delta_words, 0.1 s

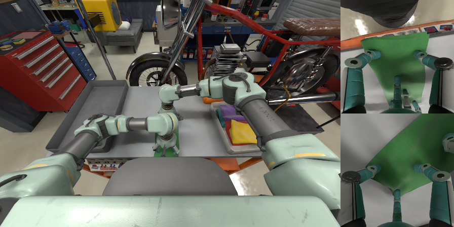R -15 594 395, 0 100 0, -93 0 -36, 82, tips 0 -49 147, 42 24 146, -43 24 147. L -16 594 230, 0 100 0, -93 0 -36, 82, tips 0 49 147, 42 -25 147, -43 -24 147. Base. Head 0 52. Camera 1490, 0 79 61, 100 0 0

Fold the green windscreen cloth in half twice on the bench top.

R left 1 down 2 near 13 tipnear 1 ccw 2 open 1i501501500m501501500 L right 1 near 11 ccw 1 open 1t500500500i501499501m500499500 B500500500 E500500
